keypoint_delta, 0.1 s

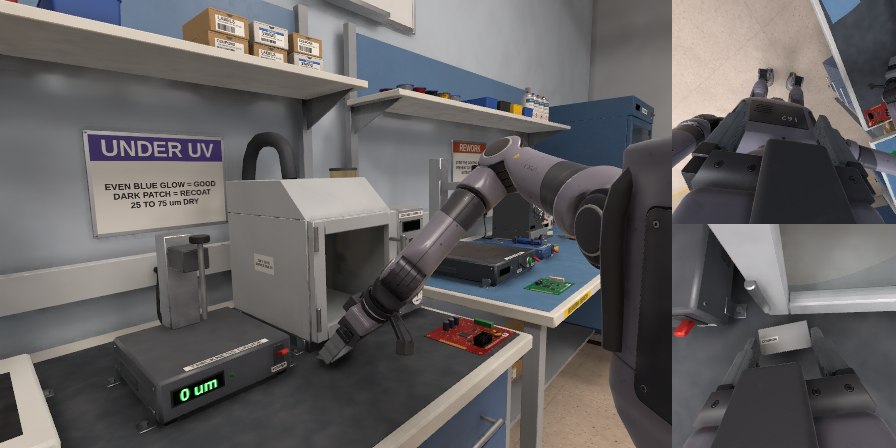R -1 336 725, -53 75 40, 61 1 79, 74. L 92 -140 177, 0 100 0, 2 0 100, 94. Camera 365, 0 12 99, 100 3 0

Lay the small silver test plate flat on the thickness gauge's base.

R502469498508500510492500490 L500500500
